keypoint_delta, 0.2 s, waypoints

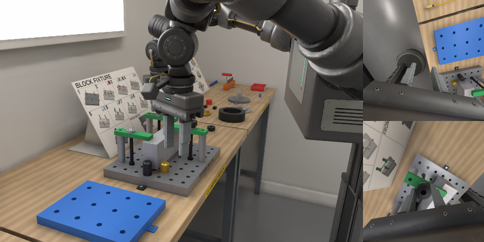R -74 341 1174, 0 100 0, 94 0 33, 35. L -4 273 652, 0 100 0, -64 0 76, 39. Base. Camera 514, 1 32 95, 100 -3 0

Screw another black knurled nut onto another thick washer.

R500501498508500526494500475 L500500500500500499500500499 B500500500
